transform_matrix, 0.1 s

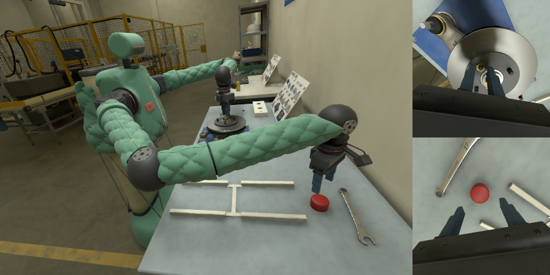R 939 -466 103, 0 0 -100, -67 -74 0, 72. L 585 7 167, 0 0 -100, 71 -71 0, 24. Base. Camera 729 -973 535, -24 86 -45, 97 21 -12
right matrix: 0.740 -0.673 -0.001 0.939 -0.673 -0.740 0.001 -0.466 -0.002 0.000 -1.000 0.103; gripper: 0.072
left matrix: 0.707 0.707 -0.004 0.585 0.707 -0.707 -0.001 0.007 -0.003 -0.002 -1.000 0.167; gripper: 0.024
base: 0.000 0.000 0.000

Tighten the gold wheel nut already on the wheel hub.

right matrix: 0.740 -0.673 -0.001 0.939 -0.673 -0.740 0.000 -0.466 -0.001 0.001 -1.000 0.103
left matrix: 0.495 0.869 -0.005 0.585 0.869 -0.495 0.001 0.007 -0.002 -0.004 -1.000 0.166
